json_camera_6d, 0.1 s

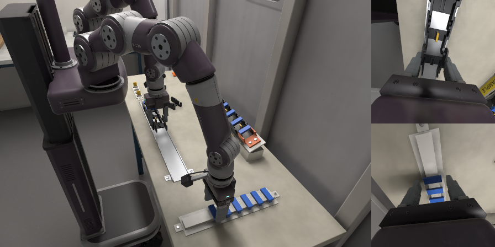R 86 246 703, -2 81 59, -36 -56 75, 64. L -118 -17 1025, 0 83 56, 94 -19 29, 55. Base. Camera 658, 2 -81 -59
{"right": {"position": [0.086, 0.246, 0.703], "rotation": [-0.934, 0.195, -0.298, -0.356, -0.555, 0.752], "gripper": 0.064}, "left": {"position": [-0.118, -0.017, 1.025], "rotation": [-0.348, -0.524, 0.777, 0.938, -0.192, 0.290], "gripper": 0.055}, "base": [0.000, 0.000, 0.000]}

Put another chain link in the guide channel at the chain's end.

{"right": {"position": [0.086, 0.246, 0.703], "rotation": [-0.934, 0.195, -0.298, -0.356, -0.555, 0.752], "gripper": 0.064}, "left": {"position": [-0.118, -0.015, 1.027], "rotation": [-0.348, -0.525, 0.777, 0.938, -0.192, 0.290], "gripper": 0.045}, "base": [0.000, 0.000, 0.000]}
